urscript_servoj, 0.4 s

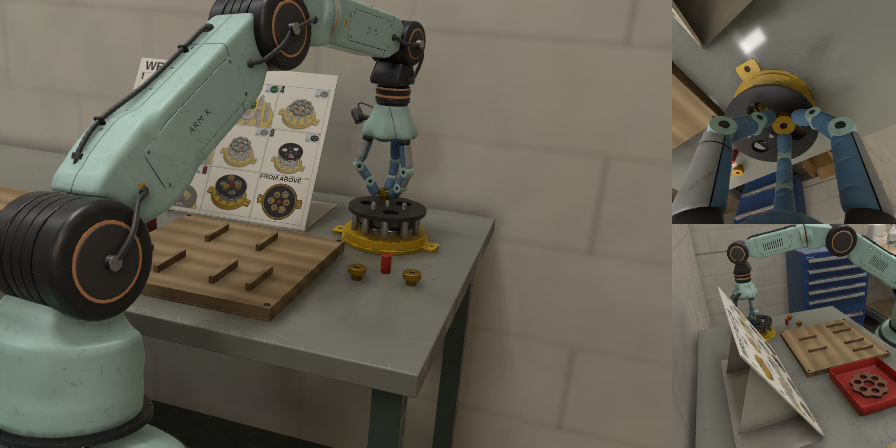R joints 36 41 50 7 80 46, 513 -361 88, 0 0 -100, 14 -99 0, 22, tips 0 -19 146, 17 9 146, -16 10 146. Torso joints 154. Base. Camera -703 -243 409, 95 -3 -31, -1 -100 6
servoj([0.6230, 0.7077, 0.8717, 0.1148, 1.4004, 0.8021])
rq_move(215)
set_thumb([0.000, -0.019, 0.146])
set_index([0.017, 0.009, 0.146])
set_middle([-0.016, 0.010, 0.146])
set_torso([0.154])
set_base([0.000, 0.000, 0.0000])

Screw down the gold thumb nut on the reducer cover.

servoj([0.6235, 0.7070, 0.8711, 0.1153, 1.4038, 1.7669])
rq_move(241)
set_thumb([0.000, -0.008, 0.140])
set_index([0.003, 0.002, 0.138])
set_middle([-0.003, -0.001, 0.138])
